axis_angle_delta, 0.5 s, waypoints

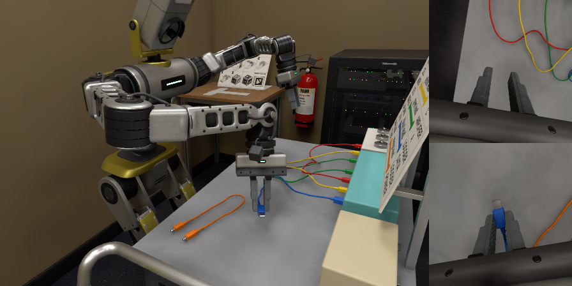R 484 -179 905, 14 -25 -96, -87 -50 0, 15. L 415 294 1028, 29 1 -96, 1 -100 -1, 25. Base. Camera 701 -727 1292, -49 79 -37, 86 51 -3

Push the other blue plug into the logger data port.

right position: 4.5 -6.2 0.3; rotation: 0.00 -0.01 1.00 32.6; gripper: 0.0
left position: 0.0 0.0 0.0
base: 0.0 0.0 0.0
